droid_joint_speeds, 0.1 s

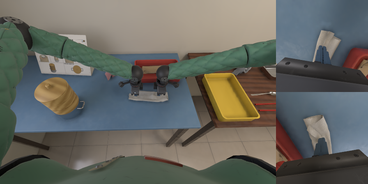R joints 84 42 -118 119 66 -65 -5, 598 -141 61, 4 0 -100, -100 2 -4, 0. L joints 86 27 -118 115 69 -65 2, 595 15 63, 4 0 -100, 100 -4 4, 1. Torso joints 806. Base. Head 0 55. Camera 137 -1 753, 57 0 -82, 0 -100 0

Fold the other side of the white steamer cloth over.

[0.00, -0.03, -0.12, 0.02, -0.17, 0.11, 0.19, 0.96, -0.05, -0.02, -0.02, -0.01, -0.14, 0.09, -0.04, 0.95, -0.005, 0.000, 0.000, 0.00, 0.00, 0.00]
